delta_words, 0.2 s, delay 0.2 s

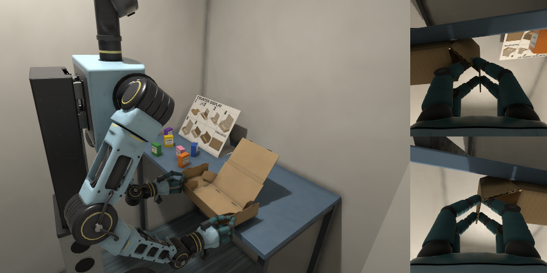R 125 604 663, 80 -1 59, -59 16 79, 0, tips 19 -2 128, 19 9 131, -19 3 130, -19 -9 131. L -65 602 923, 82 -1 58, -57 -13 81, 0, tips 21 -2 128, 19 -16 133, -19 -3 129, -19 9 131. Base. Camera 1457, 2 39 92, 100 -6 0

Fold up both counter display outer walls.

R right 38 up 16 away 21 tipaway 15 tipleft 11t500525481i500456461m500461463r500544460 L right 31 up 12 away 32 tipnear 14 ccw 1 tipright 9t497476480i500550457m500537465r500456460 B500500500
